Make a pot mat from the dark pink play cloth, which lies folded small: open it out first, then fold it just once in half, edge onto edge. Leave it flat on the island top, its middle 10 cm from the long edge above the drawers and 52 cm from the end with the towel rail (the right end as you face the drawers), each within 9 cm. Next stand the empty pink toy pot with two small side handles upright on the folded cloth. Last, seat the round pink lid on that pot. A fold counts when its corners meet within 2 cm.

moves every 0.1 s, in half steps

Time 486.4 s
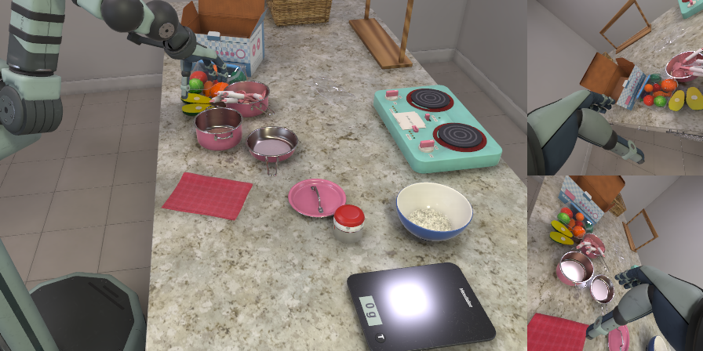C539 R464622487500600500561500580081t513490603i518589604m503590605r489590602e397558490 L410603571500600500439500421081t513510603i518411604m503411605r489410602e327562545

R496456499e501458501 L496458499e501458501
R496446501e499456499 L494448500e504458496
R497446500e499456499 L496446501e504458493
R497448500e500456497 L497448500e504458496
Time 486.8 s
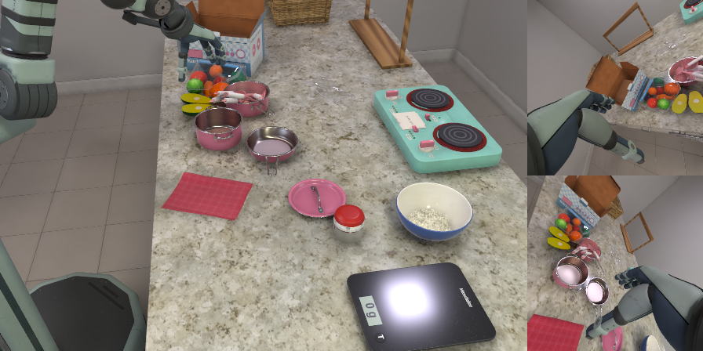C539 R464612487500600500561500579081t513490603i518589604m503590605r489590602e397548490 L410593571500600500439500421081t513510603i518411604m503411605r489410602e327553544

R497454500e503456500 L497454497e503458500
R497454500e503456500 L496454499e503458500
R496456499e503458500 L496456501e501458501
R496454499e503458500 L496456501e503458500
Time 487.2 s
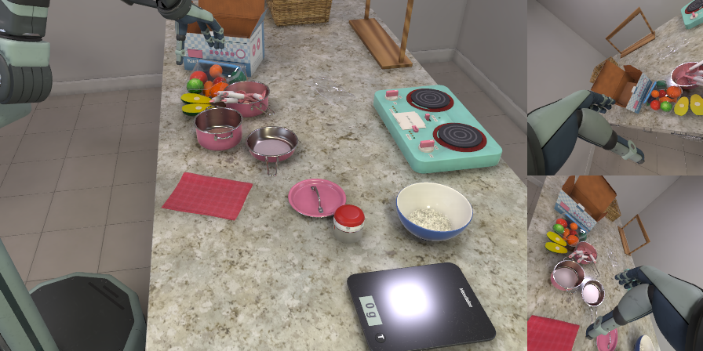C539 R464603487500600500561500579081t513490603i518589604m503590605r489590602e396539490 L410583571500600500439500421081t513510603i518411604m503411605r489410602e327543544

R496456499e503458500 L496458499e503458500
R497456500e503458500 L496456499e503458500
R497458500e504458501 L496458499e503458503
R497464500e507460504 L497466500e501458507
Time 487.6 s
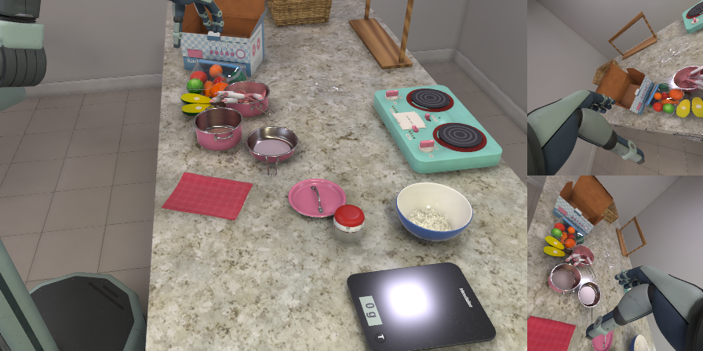C539 R464594487500600500561500580081t513490603i518589604m503590605r489590602e397530490 L410575571500600500439500421081t513510603i518411604m503411605r489410602e327534544

R496480499e507472504 L497480500e501470507
hold
hold
hold
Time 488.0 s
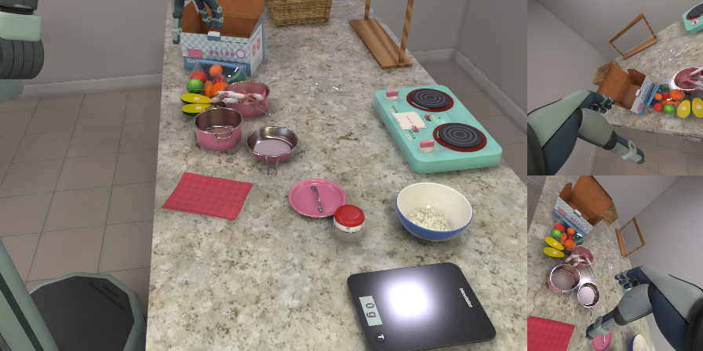C539 R464593487500600500561500579081t513490603i518589604m503590605r489590602e397526490 L410573571500600500439500421081t513510603i518411604m503411605r489410602e327530545

R497496500
hold
R496504499t500503501i500497501m500497500r500497500
R494516494t500505501m500498500r500496500e501498487
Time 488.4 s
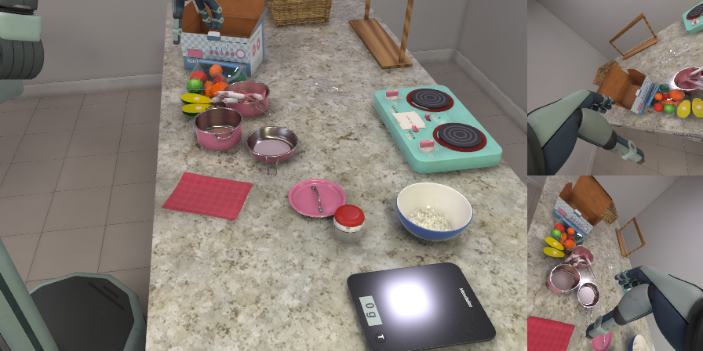C539 R464593487500600500561500579081t513491604i518588605m503588605r489588602e397526490 L410573571500600500439500421081t513510603i518411604m503411605r489410602e327530545

R496538487500498500500t500518504i500490503m500494501e510498482
R496562482501494499500t500501500i500499500m500498500
R497584475501494499500
R497598472500494500500
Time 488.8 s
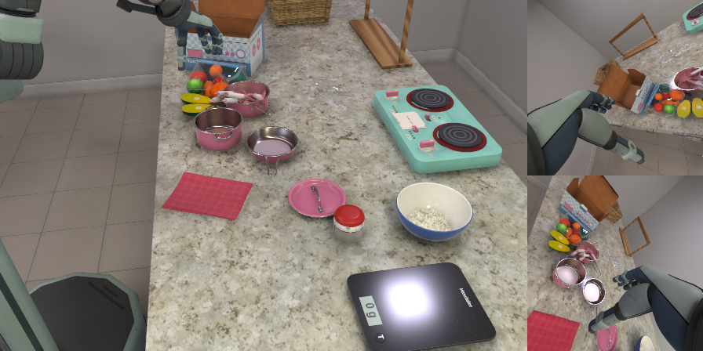C539 R464608483501600501558499581077t513495605i518582606m503585605r490586602e403527487 L410573571500600500439500421081t513510603i518411604m503411605r489410602e327530545

R496604470500492500500i500503499 L497500500
R496606470501492499500t500499500
R496604470501492499500
R494604469500492500500e580556464
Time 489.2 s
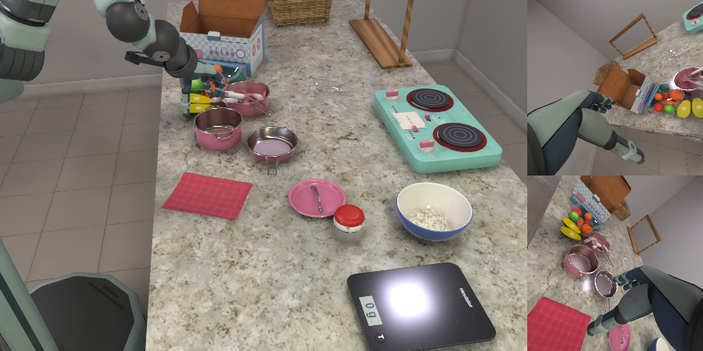C539 R464630476501600501553498585079t513493604i518582606m503586605r490586602e419535480 L410573571500600500439500421081t513510603i518411604m503411605r489410602e327530545

R494604469500494500500
R496604470500494497500
R497604472500492497500
R496604470500492500500
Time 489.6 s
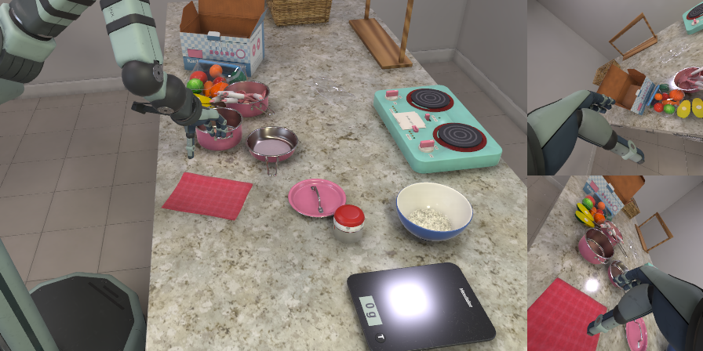C539 R464653470501600502548498588078t513493604i518582606m503586605r490586602e434549470 L410573571500600500439500421081t513510603i518411604m503411605r489410602e327530545

R496600473500494500500
R496592479
R496574487501498499500
R496552493
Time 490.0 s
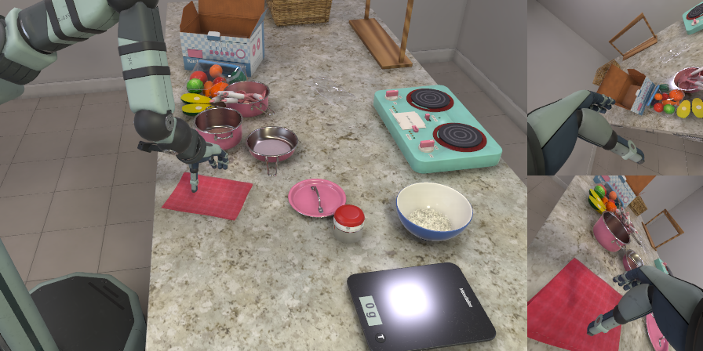C539 R464671466501600502546498589078t513493604i518582606m503586605r490586602e442564460 L410573571500600500439500421081t513510603i518411604m503411605r489410602e327530545

R497528497499498499500
hold
hold
hold
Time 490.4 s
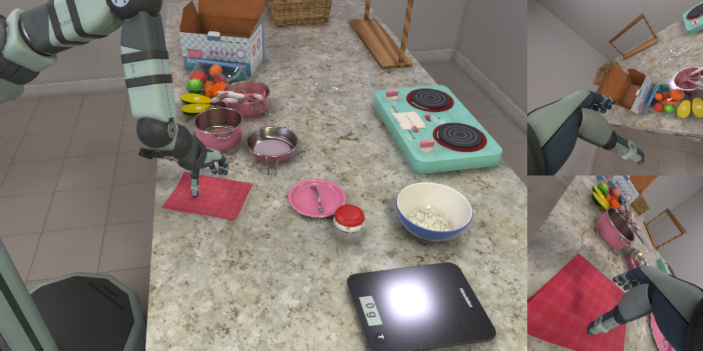C539 R464673466501600501545498589078t513493604i518582606m503586605r490586602e444567459 L410573571500600500439500421081t513510603i518411604m503411605r489410602e327530545

R497498500
R497502500
R497510500
R499518499
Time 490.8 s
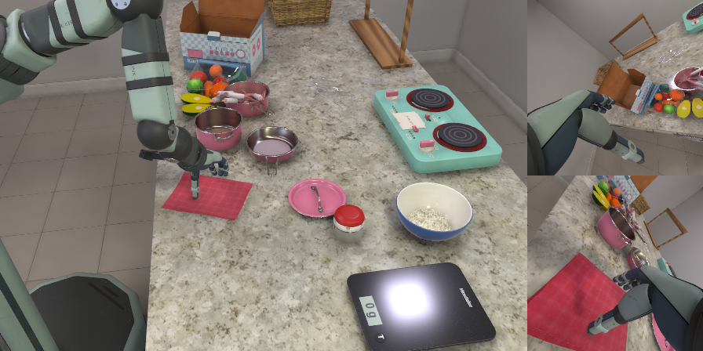C539 R464675466501600501546498589078t513493604i518582606m503586605r490586602e444567458 L410573571500600500439500421081t513510603i518411604m503411605r489410602e327530545

R500526500501502501500
R499528499
R499522499
R497514500
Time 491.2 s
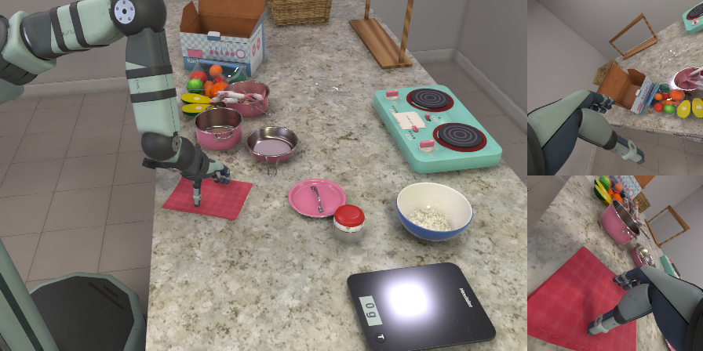C539 R464680466500600502546498589079t513493604i518582606m503586605r490586602e445572455 L410573571500600500439500421081t513510603i518411604m503411605r489410602e327530545

hold
R496502499
Ri500504499
hold
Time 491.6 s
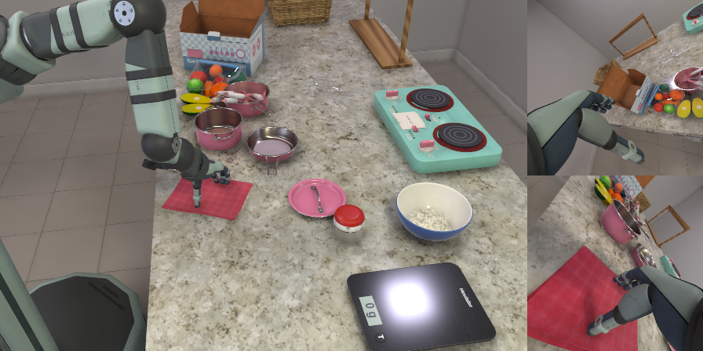C539 R464681466501600502546498589080t512493604i517584606m503586605r490586602e445572455 L410573571500600500439500421081t513510603i518411604m503411605r489410602e327530545

Ri500504498
hold
R496500499i500501500
Ri500501499
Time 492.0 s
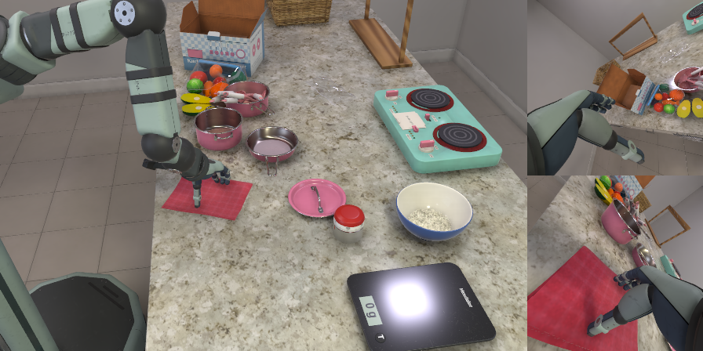C539 R464681466501600502546498589080t512493604i517585606m503586605r490586602e445572455 L410573571500600500439500421081t513510603i518411604m503411605r489410602e327530545

hold
Rt501501500
Ri500501500
hold
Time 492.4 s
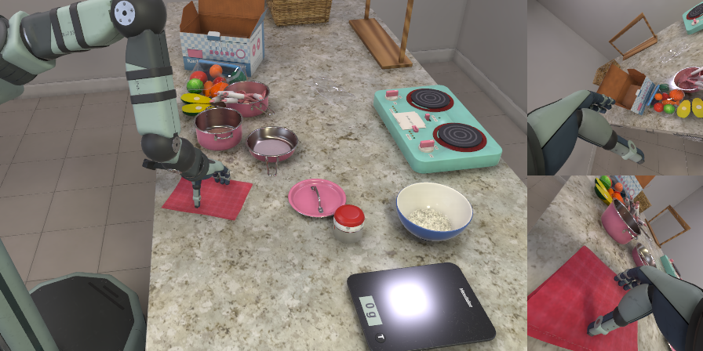C539 R464681466501600502546498589081t513493604i517586605m503586605r490586602e445572455 L410573571500600500439500421081t513510603i518411604m503411605r489410602e327530545

hold
R496500499500502500500
R494502497500506500500
R493502493500512500500
R490500487500520500500
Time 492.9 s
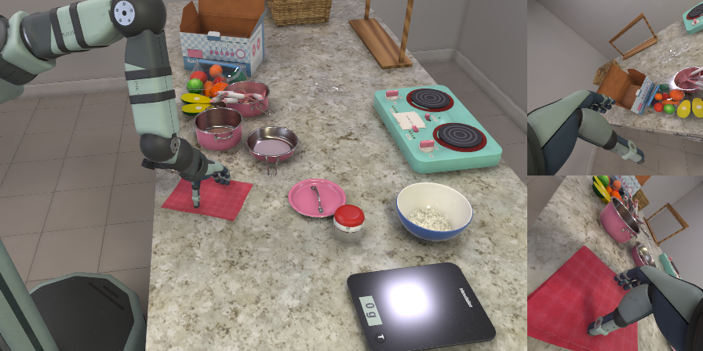C539 R464681466501600502550498587081t512493604i517586605m503586605r490586602e445572455 L410573571500600500439500421081t513510603i518411604m503411605r489410602e327530545

R489500483500528500500
R489502480500534500500t501501500
R489502480500536500500m500499500
R486502480500536500500
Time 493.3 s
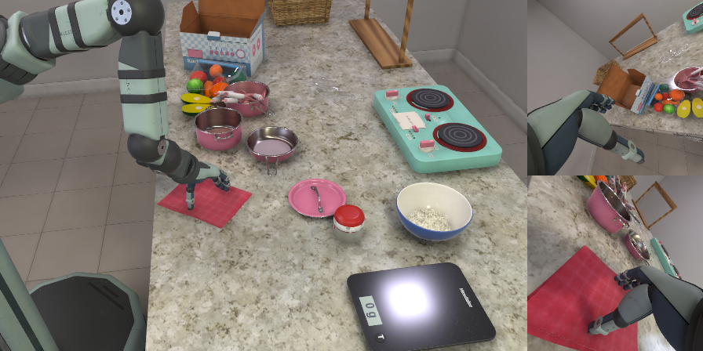C539 R463681463501600502568498574080t512494604i517586605m503587605r489586602e444571454 L410573571500600500439500421081t513510603i518411604m503411605r489410602e327530545

R486502480500536500500m500498501
R486502480500536500500t501501500
R487502479500538500500t501502500
R487502479500538500500t502503500
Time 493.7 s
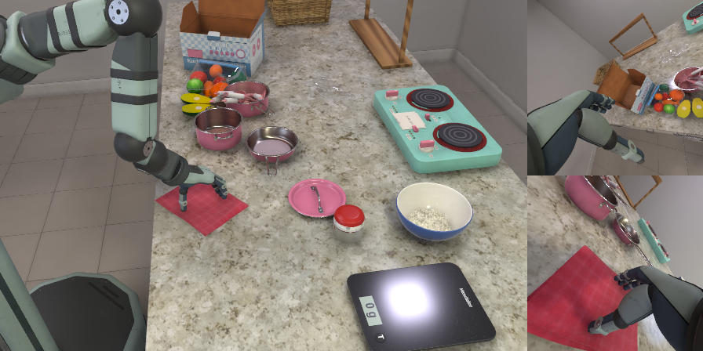C539 R461681459502600502582498557079t513494604i517586605m504587605r489586602e444571452 L410573571500600500439500421081t513510603i518411604m503411605r489410602e327530545

R487502479500536500500
R486502480500536500500
R486502480499536499500m500498500
R486502480499536501500
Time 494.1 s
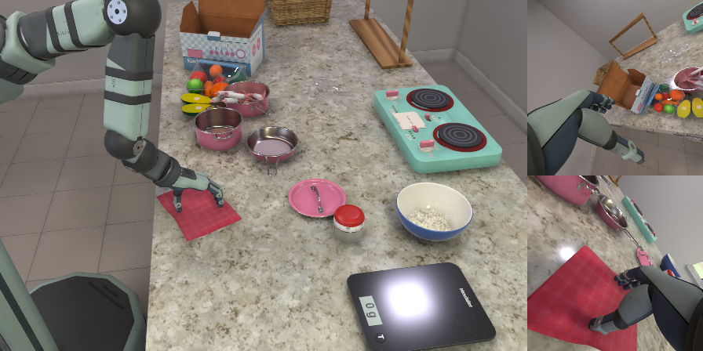C539 R459681455502600501595497531076t514497604i517586605m504586606r489586602e444571452 L410573571500600500439500421081t513510603i518411604m503411605r489410602e327530545

R487502479499536501500m499498500
R489502480500536500500
R487500482500536500500t499500500
R487500482500532500500
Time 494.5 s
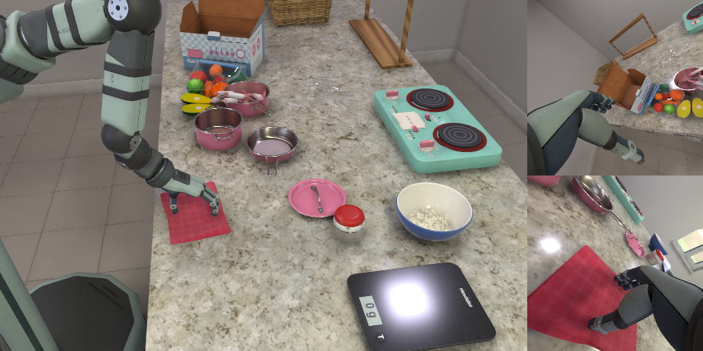C539 R457681452502600501600498509076t514497604i517586605m503585605r489586602e444569454 L410573571500600500439500421081t513510603i518411604m503411605r489410602e327531545

R489502486500526500500
R490502490500518500500t499500500
R493500493500510500500m500499500
hold
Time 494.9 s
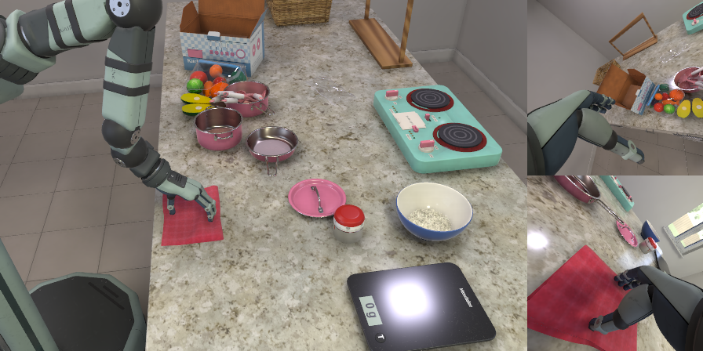C539 R456681449502600501600498493076t514497604i517586605m503585605r489586602e444569456 L410573571500600500439500421081t513510603i518411604m503411605r489410602e327530545

Rt499500500
hold
hold
hold
Rm500500501
Rm500501500
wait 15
Rt499500500
hold
hold
Rm500499501
hold
R497498500t499501501i500499500
R496496499t500507501i500495500m500496500r500496500
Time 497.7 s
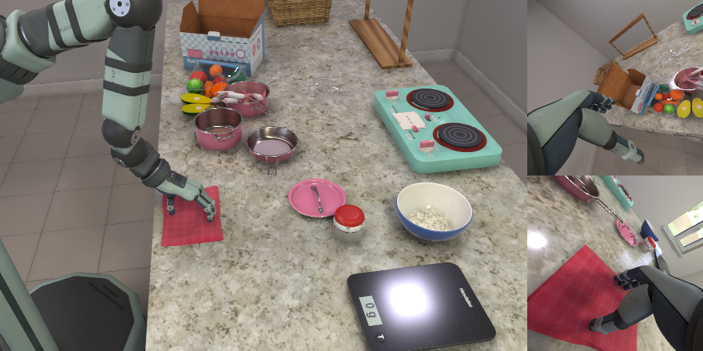C539 R456681449502600501600498493076t513497604i517586605m503585606r489586602e444568456 L410573571500600500439500421081t513510603i518411604m503411605r489410602e327530545

R496494499499500501500t500510500i500492500m500493499r500493500
R496486499499500504500t500511500i500490500m500490499r500490500
R493478499499498504500t500510500i500490500m500489500r500489500
R487476499499496504500t500510500i500490500m500489500r500489500
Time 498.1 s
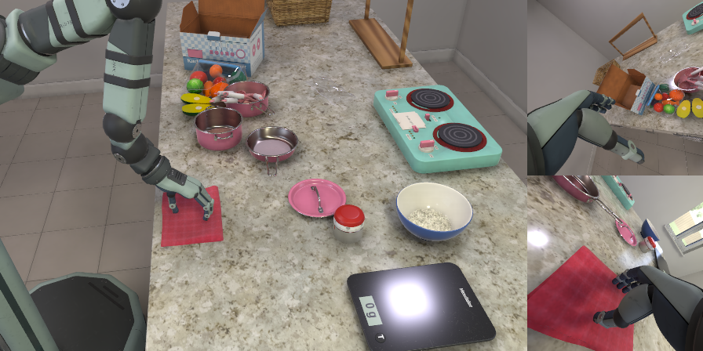C539 R456678449500600500600500493054t513508605i517575605m503576605r490576602e443566459 L410573571500600500439500421081t513510603i518411604m503411605r489410602e327530545

R482482499499492504500t500511500i500489500m500489500r500489500
R476490499500490503500t500505500i500489500m500489500r500489500
R472496497501488501500t500503500i500493500m500490500r500493500
R469498497501486501500t500503500i500495500m500495500r500495500
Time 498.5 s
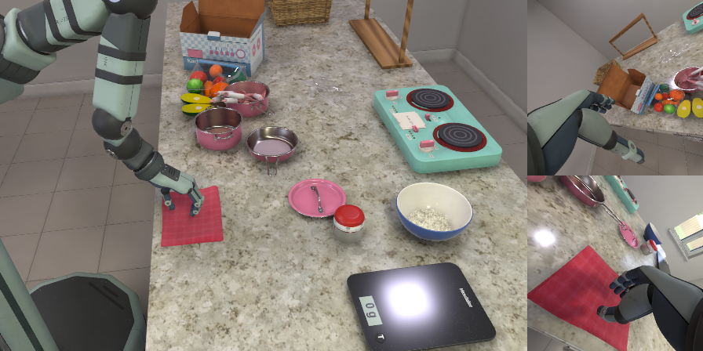C539 R451676449498600499600502500033t513517605i517562605m503562605r490563602e442565457 L410573571500600500439500421081t513510603i518411604m503411605r489410602e327530545

R470498496500484500500i500496500m500496500r500496500
R469498497500486500500t500509498i500494499m500498499
R472498497500488500500t502523493i500486497m500493498
R479498499500490500500t500504499i500497500m500499500
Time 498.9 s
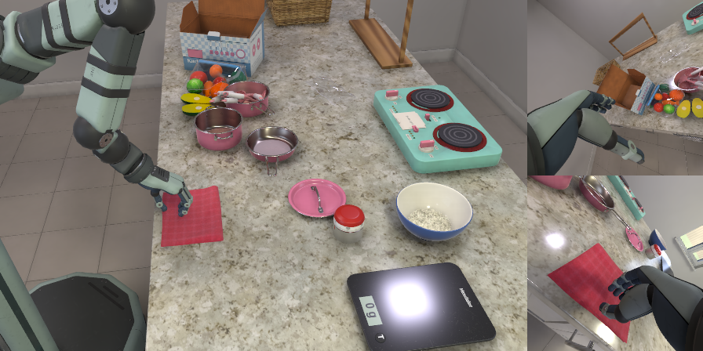C539 R446676448497600499599503510017t513526603i517555604m503558604r490559602e442567450 L410573571500600500439500421081t513510603i518411604m503411605r489410602e327530545

R484498499500492500500t500494502i500504501m500501501
R490498499t499487503
hold
hold
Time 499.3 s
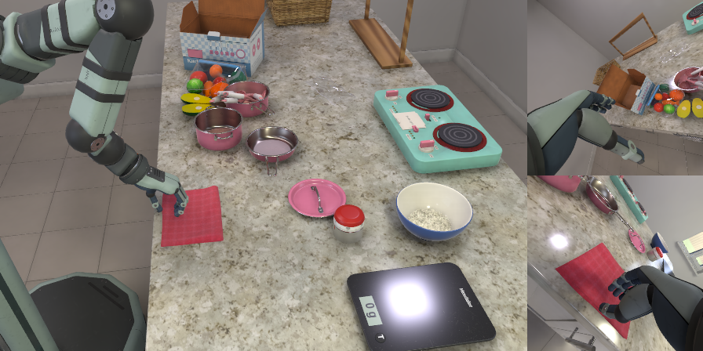C539 R444676447497600498599503513025t513521604i517558605m503558605r490559602e442568448 L410573571500600500439500421081t513510603i518411604m503411605r489410602e327530545

hold
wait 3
R494498500
hold
R494498500
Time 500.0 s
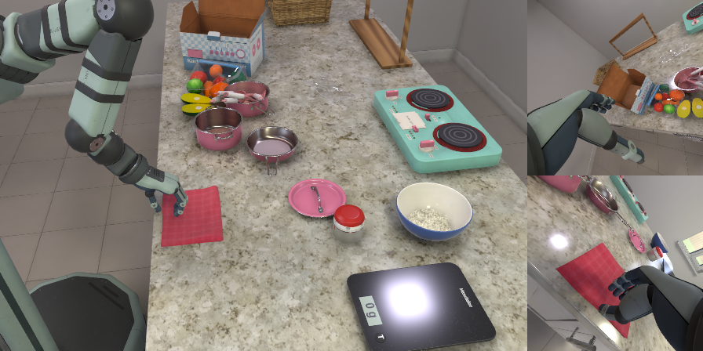C539 R444676448497600498599503513026t513520604i517559605m503558605r490559602e442569447 L410573571500600500439500421081t513510603i518411604m503411605r489410602e327530545

hold
hold
R497500500
R499510499503498500500
R501520496
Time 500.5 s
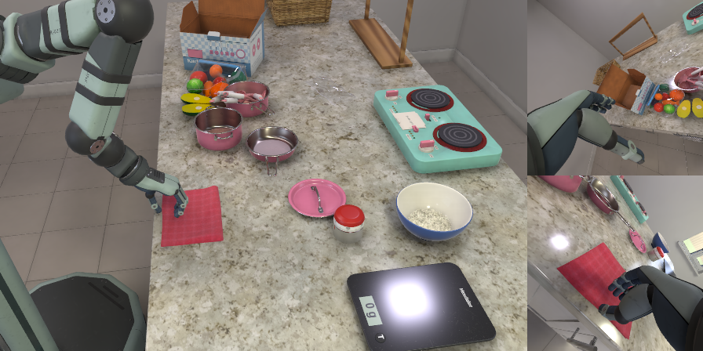C539 R444677448497600500599503514026t513520604i517559605m503558605r490559602e442569447 L410573571500600500439500421081t513510603i518411604m503411605r489410602e327530545

R501524496503498500500
R501520499501498499500
R499512499
R497504500
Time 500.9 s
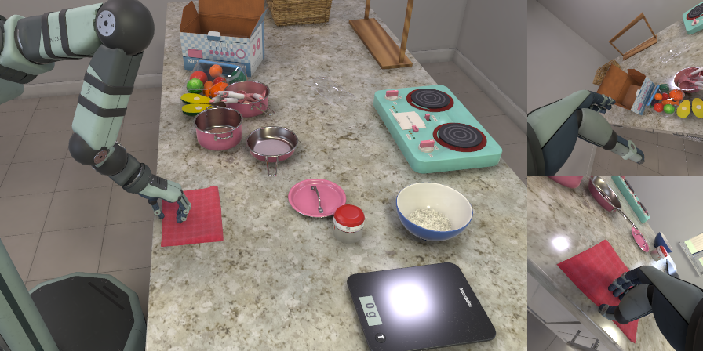C539 R445681447498600500599502515025t513520604i517558605m503558605r490559602e442573444 L410573571500600500439500421081t513510603i518411604m503411605r489410602e327530545

hold
R496502499
Ri501501500m500502500
R496500499
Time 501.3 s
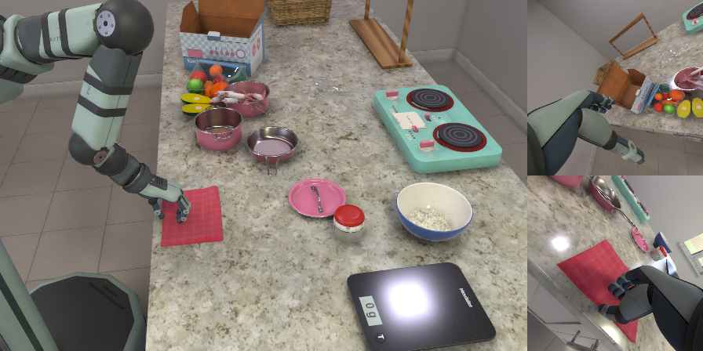C539 R445681447498600500599502515025t513520604i518558605m503558605r490559602e442573444 L410573571500600500439500421081t513510603i518411604m503411605r489410602e327531545

Ri501502501m500502501
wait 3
Ri500502500
R497502500
Rt500501500i500498500m500498500r500498500
Rt500504500i500495500m500495500r500495500
